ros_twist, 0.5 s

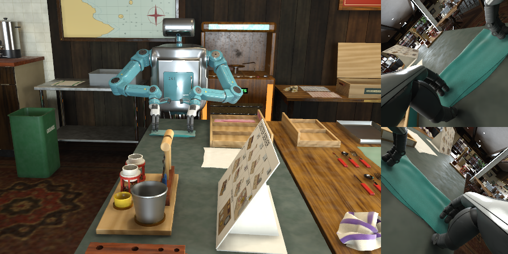R 534 -90 17, 11 1 -99, 99 6 11, 36, tips 15 21 124, 22 72 125, 4 72 125. L 536 106 18, 11 0 -99, -99 5 -11, 37, tips 15 -20 124, 21 -72 125, 4 -72 125. Base. Camera 2456 212 601, -96 -5 -28, -6 100 1

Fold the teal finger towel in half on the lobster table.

right_twist: {linear: {x: 0.028, y: 0.000, z: 0.005}, angular: {x: 0.00, y: 0.00, z: 0.00}}
right_gripper: {position: 0.025}
right_thumb: {thumb_x: 0.002, thumb_y: 0.002, thumb_z: 0.002}
right_index: {index_x: 0.000, index_y: 0.000, index_z: 0.000}
right_middle: {middle_x: 0.000, middle_y: 0.000, middle_z: 0.000}
left_twist: {linear: {x: 0.029, y: 0.002, z: 0.003}, angular: {x: 0.00, y: 0.00, z: 0.00}}
left_gripper: {position: 0.025}
left_thumb: {thumb_x: -0.001, thumb_y: -0.005, thumb_z: 0.001}
left_index: {index_x: 0.000, index_y: 0.000, index_z: 0.000}
left_middle: {middle_x: 0.000, middle_y: 0.000, middle_z: 0.000}
cmd_vel: {linear: {x: 0.000, y: 0.000}, angular: {z: 0.000}}
